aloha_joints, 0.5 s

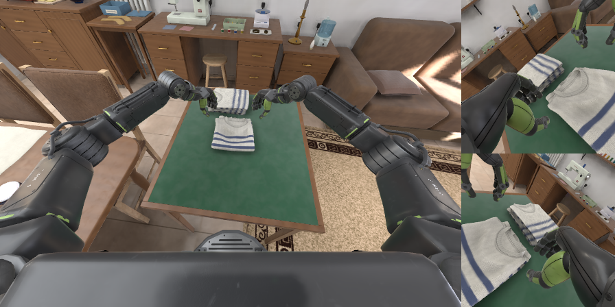R joints 65 34 -63 77 67 -50 13, 634 -106 861, 5 20 -98, 89 44 13, 37, tips 15 21 125, 21 73 125, 4 73 125, -13 74 122, -27 76 110. L joints 69 29 -68 75 65 -51 18, 640 102 862, 5 -19 -98, -89 44 -13, 37, tips 15 -21 124, 21 -73 125, 4 -73 125, -13 -74 122, -28 -76 110. Torso joints 353. Base. Head 0 55. Camera 96 23 1313, 57 -2 -82, 0 -100 2
[1.212, 0.512, -1.194, 1.306, 1.130, -0.893, 0.318, 0.39, 0.015, -0.021, 0.124, 0.021, -0.073, 0.125, 0.004, -0.073, 0.125, -0.013, -0.074, 0.122, -0.028, -0.076, 0.110, 1.138, 0.598, -1.106, 1.351, 1.176, -0.880, 0.234, 0.39, 0.015, 0.021, 0.125, 0.021, 0.073, 0.125, 0.004, 0.073, 0.125, -0.013, 0.074, 0.122, -0.027, 0.076, 0.110, 0.353, 0.000, 0.000, 0.000, -0.001, 0.960]

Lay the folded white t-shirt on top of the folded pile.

[1.151, 0.516, -1.134, 1.231, 1.433, -0.839, -0.240, 0.42, 0.015, -0.020, 0.124, 0.021, -0.074, 0.125, 0.004, -0.074, 0.125, -0.013, -0.075, 0.122, -0.028, -0.077, 0.110, 1.083, 0.596, -1.062, 1.299, 1.433, -0.837, -0.241, 0.42, 0.015, 0.020, 0.124, 0.021, 0.075, 0.125, 0.004, 0.074, 0.125, -0.013, 0.075, 0.122, -0.027, 0.077, 0.110, 0.353, 0.000, 0.000, 0.000, -0.004, 0.960]
